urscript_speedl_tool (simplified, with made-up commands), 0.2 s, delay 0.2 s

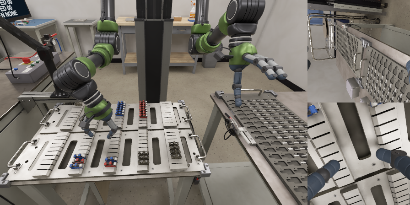R -193 431 370, -14 99 -1, -97 -14 18, 70, tips 0 -34 145, 12 31 147, -12 74 147. L 272 209 334, 6 47 -88, -3 88 47, 126, tips 0 75 145, 12 -74 147, -12 -74 147. Base. Camera 512, 1 61 80, 100 -2 0

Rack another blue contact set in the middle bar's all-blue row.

right: speedl(in_tool([0.093, 0.065, 0.035, 0.01, -0.01, -0.03]), a=5)
right: rq_move(114)
right: set_thumb([0.000, 0.000, 0.000])
right: set_index([0.000, 0.000, 0.000])
right: set_middle([0.000, 0.000, 0.000])
left: speedl(in_tool([0.000, 0.000, 0.000, 0.00, 0.00, 0.00]), a=5)
left: rq_move(0)
left: set_thumb([0.000, 0.000, 0.000])
left: set_index([0.000, 0.000, 0.000])
left: set_middle([0.000, 0.000, 0.000])
set_base([0.000, 0.000, 0.00])
